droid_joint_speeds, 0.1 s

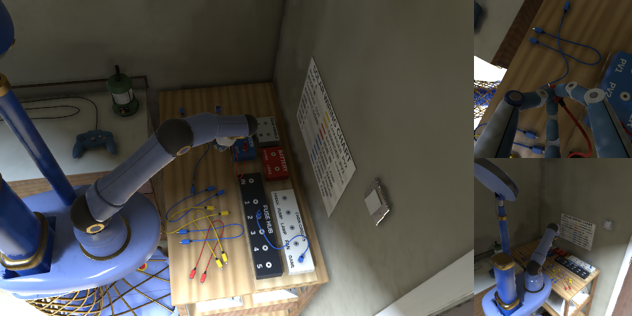R joints -15 47 16 84 26 62 19, 445 346 915, -39 44 -81, 90 0 -44, 5, tips 0 -5 142, 12 5 144, -12 6 144. Torso joints 531. Base. Camera 350 -536 2098, 12 55 -83, 99 -15 4

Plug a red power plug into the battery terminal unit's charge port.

[0.25, -0.14, 0.13, -0.01, -0.24, -0.29, -0.98, 1.00, 0.000, 0.000, 0.000, -0.011, 0.003, 0.000, 0.000, 0.000, 0.000, 0.000, 0.000, 0.000, 0.00]
